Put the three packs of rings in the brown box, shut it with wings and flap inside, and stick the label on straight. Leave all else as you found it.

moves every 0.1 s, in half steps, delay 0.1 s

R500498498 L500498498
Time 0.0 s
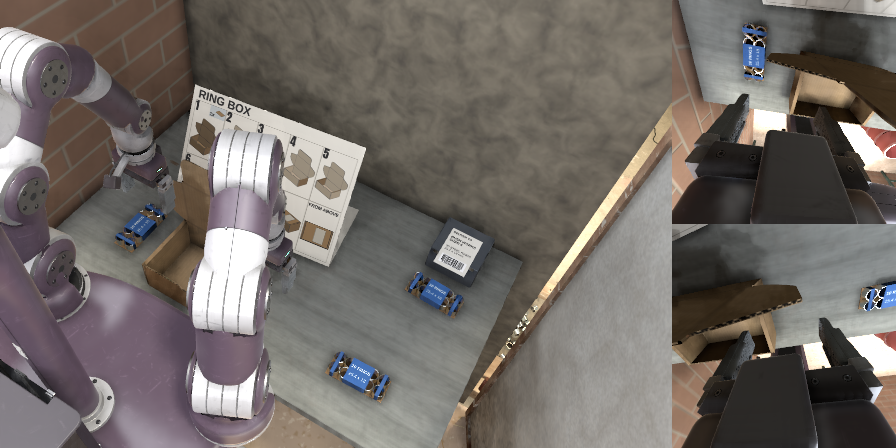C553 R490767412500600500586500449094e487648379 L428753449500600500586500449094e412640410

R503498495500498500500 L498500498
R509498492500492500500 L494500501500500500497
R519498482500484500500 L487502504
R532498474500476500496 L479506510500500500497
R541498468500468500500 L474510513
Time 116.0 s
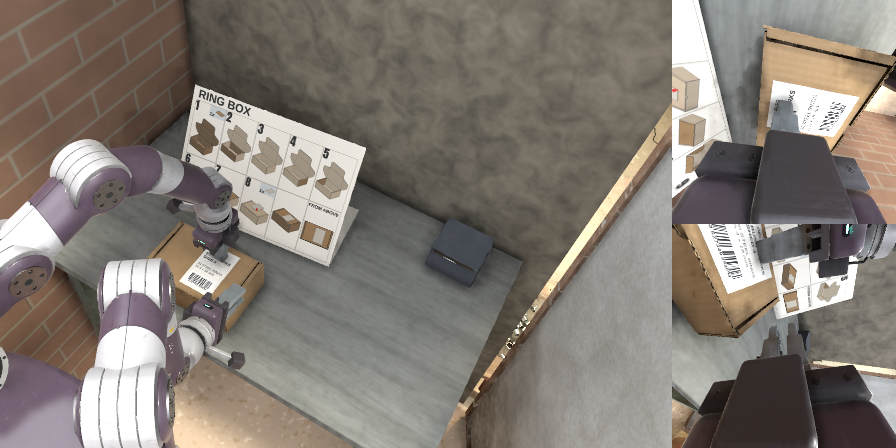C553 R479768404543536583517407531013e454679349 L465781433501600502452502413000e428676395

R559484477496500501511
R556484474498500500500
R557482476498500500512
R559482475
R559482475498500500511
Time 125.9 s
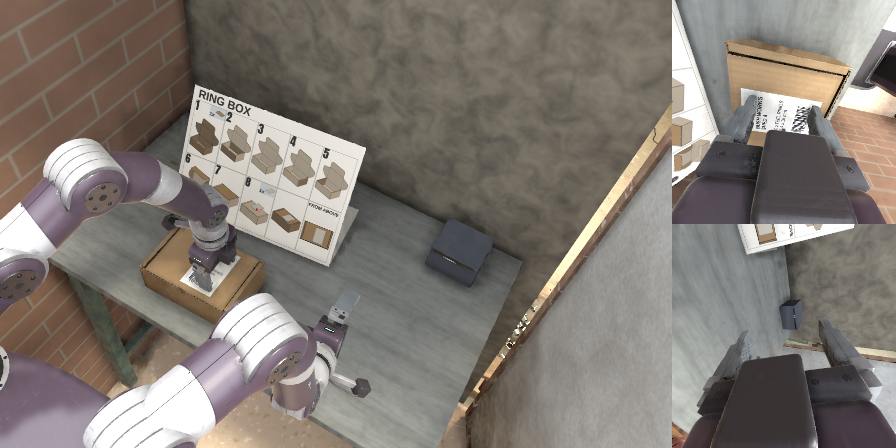C553 R529755385539542582518409538094e493664326 L464780422501600504451504413074e429670389

hold
L498500500
hold
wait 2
L498502498
L498506498
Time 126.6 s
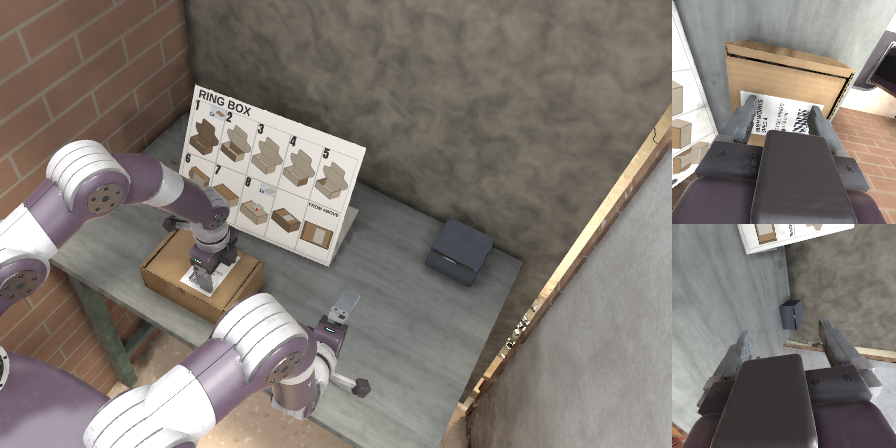C553 R529755385539542582518409538094e493664326 L465781422502600504451504413074e430671390

L498508498
hold
hold
hold
hold
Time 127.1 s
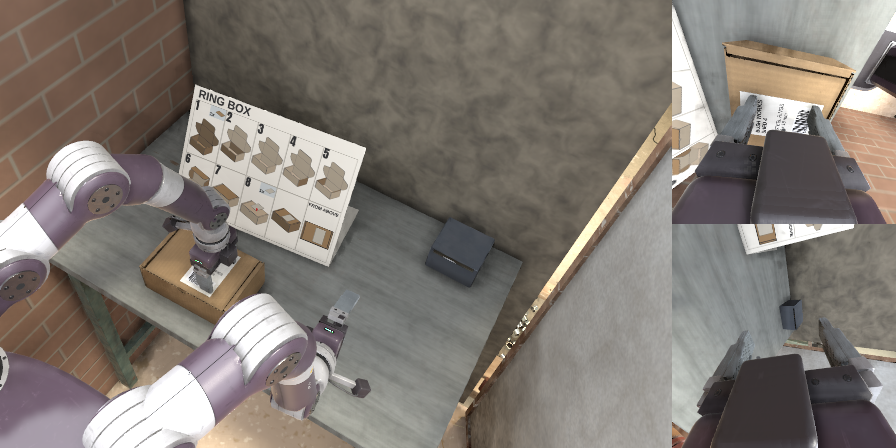C553 R529755385539542582518409538094e493664326 L465781422501600503451503413074e430671390

L498506498
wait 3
L498502498
L498498498
L495490497502500498500
L491482497
L484484503
L477490510
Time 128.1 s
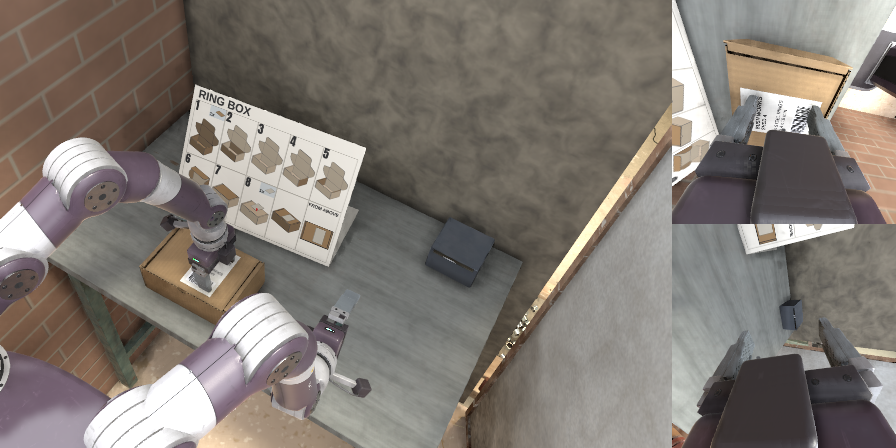C553 R529755385539542582518409538094e493664326 L464779422502600504451504413074e429669389

L474498513
L474500515
L474500515
L474500513
L477502510
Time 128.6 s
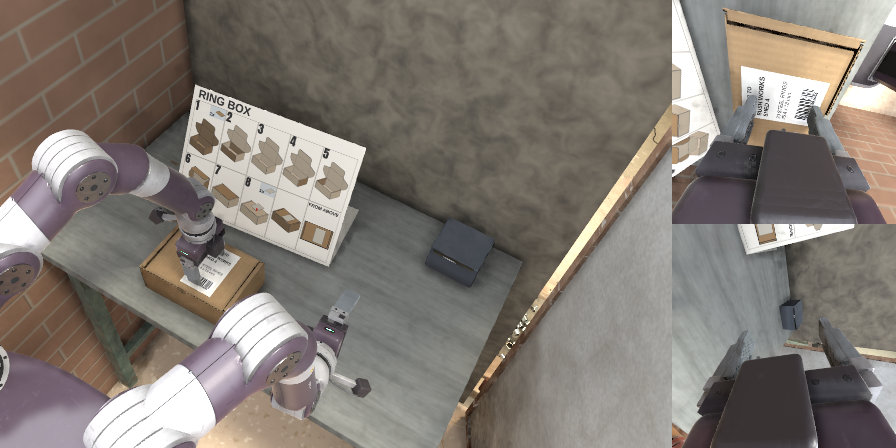C553 R529755385539542582518409538094e493664326 L458779426503600504451504413074e425668392

L483504507
L489506504
L494508501
hold
hold
